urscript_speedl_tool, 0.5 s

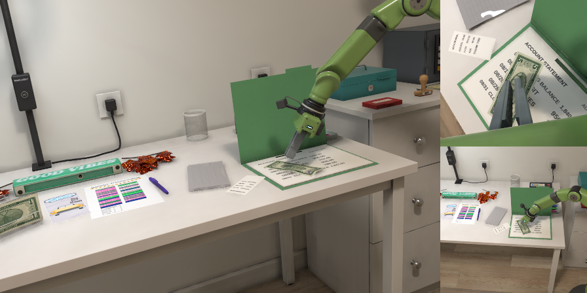R 144 406 1157, -48 88 3, 6 -1 100, 7. Camera 439, -3 29 96, 99 10 0

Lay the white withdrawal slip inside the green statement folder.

speedl(in_tool([0.015, -0.001, -0.014, 0.02, 0.26, -0.56]), a=5)
rq_move(78)
